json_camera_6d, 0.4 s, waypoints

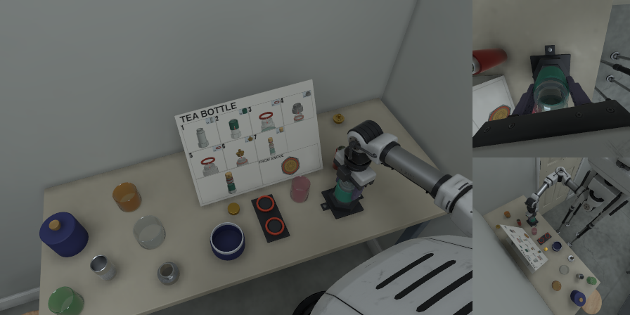R 323 86 1007, 6 61 79, 46 68 -56, 58. Base. Camera 951, -6 -61 -79
{"arm": {"position": [0.323, 0.086, 1.007], "rotation": [0.884, -0.402, 0.238, 0.463, 0.685, -0.563], "gripper": 0.058}, "base": [0.000, 0.000, 0.000]}

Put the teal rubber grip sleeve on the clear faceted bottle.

{"arm": {"position": [0.323, 0.091, 1.012], "rotation": [0.884, -0.403, 0.237, 0.463, 0.686, -0.561], "gripper": 0.074}, "base": [0.000, 0.000, 0.000]}
